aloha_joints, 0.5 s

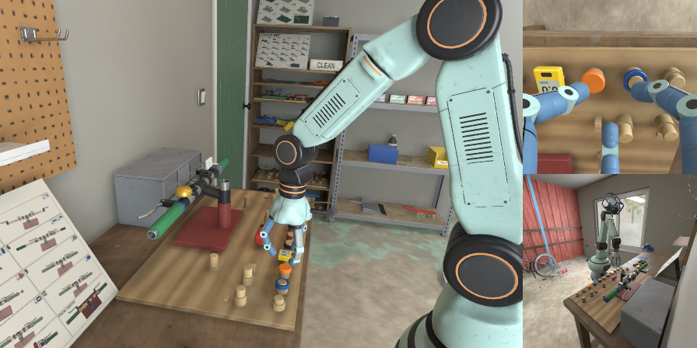R joints 24 5 128 5 40 -87, 313 -143 977, 0 -1 -100, 50 87 0, 46, tips 0 -31 146, 27 16 147, -27 16 146. Torso joints 267. Base. Camera 272 537 1410, 15 -93 -34, -98 -18 5
[0.417, 0.081, 2.230, 0.087, 0.693, -1.526, 0.32, 0.000, -0.031, 0.146, 0.027, 0.016, 0.147, -0.027, 0.016, 0.146, 0.267, 0.000, 0.000, 0.000]

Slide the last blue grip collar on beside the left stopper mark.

[0.418, 0.082, 2.230, 0.089, 0.693, -1.529, 0.33, 0.000, -0.030, 0.146, 0.027, 0.016, 0.147, -0.027, 0.015, 0.147, 0.267, 0.000, 0.031, 0.000]
